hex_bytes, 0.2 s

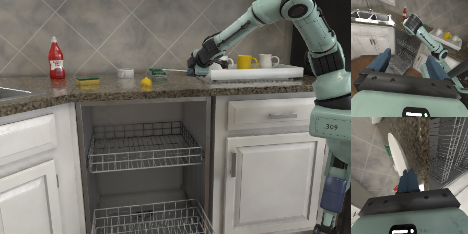R 63 144 1284, -31 46 83, 7 88 -47, 4. L 533 -123 709, -67 29 69, 72 2 69, 94. Camera 946, 0 25 97, 100 1 0

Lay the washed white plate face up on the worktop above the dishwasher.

846744A128297F1758FFF800800800800800800000
